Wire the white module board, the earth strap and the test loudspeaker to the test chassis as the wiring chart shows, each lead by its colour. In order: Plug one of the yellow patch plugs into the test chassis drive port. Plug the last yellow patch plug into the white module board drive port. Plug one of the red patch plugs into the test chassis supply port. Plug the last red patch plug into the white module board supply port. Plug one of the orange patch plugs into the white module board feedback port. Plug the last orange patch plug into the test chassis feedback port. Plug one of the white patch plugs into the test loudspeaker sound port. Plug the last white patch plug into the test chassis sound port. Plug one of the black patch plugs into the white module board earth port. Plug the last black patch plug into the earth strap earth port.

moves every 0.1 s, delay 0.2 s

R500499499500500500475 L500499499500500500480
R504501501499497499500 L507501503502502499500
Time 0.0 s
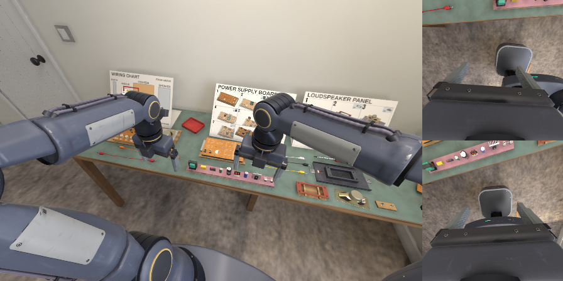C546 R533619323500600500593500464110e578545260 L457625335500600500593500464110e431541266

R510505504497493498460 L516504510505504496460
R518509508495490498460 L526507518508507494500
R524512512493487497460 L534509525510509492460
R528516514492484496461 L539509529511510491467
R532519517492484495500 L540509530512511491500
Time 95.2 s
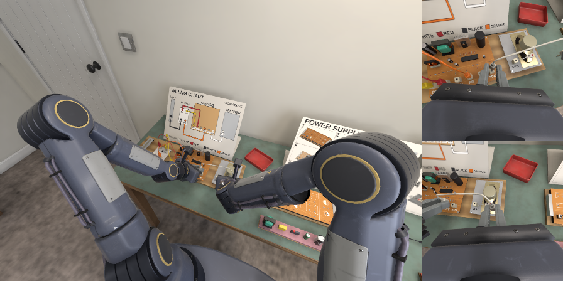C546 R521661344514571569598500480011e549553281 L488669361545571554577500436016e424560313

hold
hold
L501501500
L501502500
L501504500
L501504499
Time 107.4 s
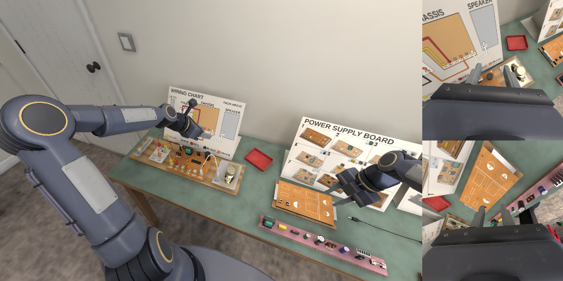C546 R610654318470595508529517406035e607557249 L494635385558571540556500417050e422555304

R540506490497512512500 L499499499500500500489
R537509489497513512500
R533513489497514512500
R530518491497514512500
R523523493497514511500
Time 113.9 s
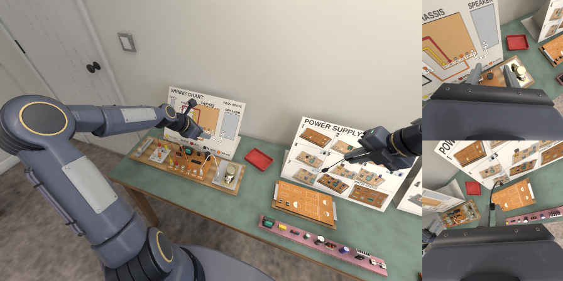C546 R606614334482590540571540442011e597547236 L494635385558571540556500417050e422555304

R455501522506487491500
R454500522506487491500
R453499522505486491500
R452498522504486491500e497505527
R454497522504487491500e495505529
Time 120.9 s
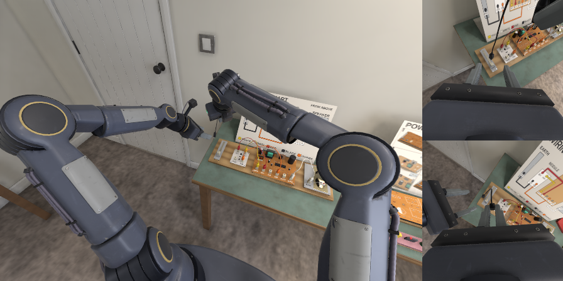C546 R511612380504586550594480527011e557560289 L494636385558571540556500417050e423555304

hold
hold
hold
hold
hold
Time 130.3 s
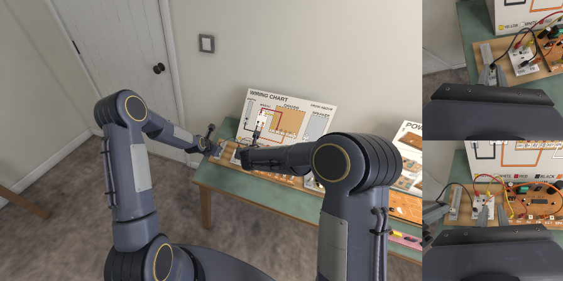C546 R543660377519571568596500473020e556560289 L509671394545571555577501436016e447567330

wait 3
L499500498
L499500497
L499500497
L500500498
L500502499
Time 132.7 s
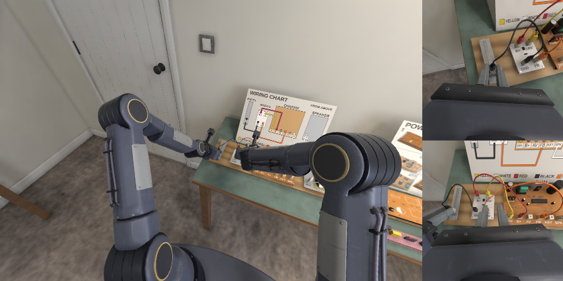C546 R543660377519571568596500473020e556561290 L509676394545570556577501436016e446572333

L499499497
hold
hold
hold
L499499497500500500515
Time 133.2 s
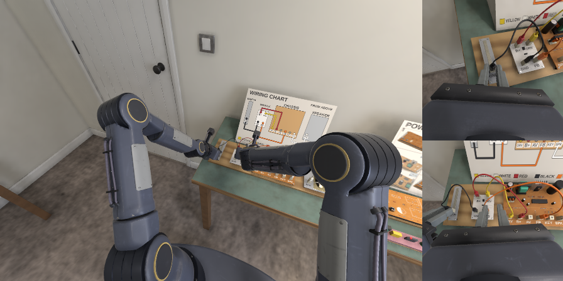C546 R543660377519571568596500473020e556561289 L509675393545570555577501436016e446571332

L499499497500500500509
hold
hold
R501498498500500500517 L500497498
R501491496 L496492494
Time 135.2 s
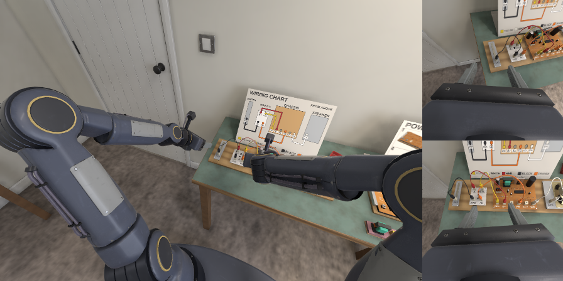C546 R547643356519571568596500473069e564546269 L491643380545570555577500437070e430550301

hold
hold
hold
hold
hold
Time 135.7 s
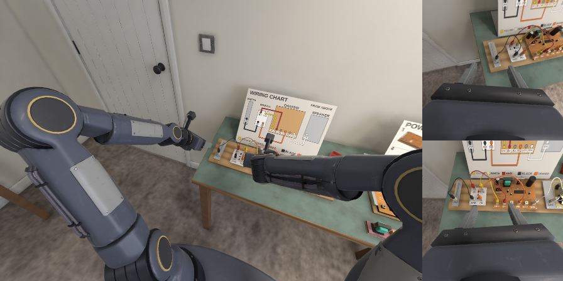C546 R547643356519571568596500473069e563546268 L491643380545570555577500437070e430550301

hold
hold
hold
hold
hold
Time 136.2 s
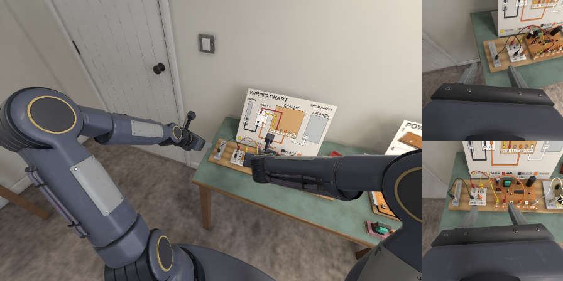C546 R547643356519571568596500473069e563546268 L491643380545570555577500437070e430550301

done
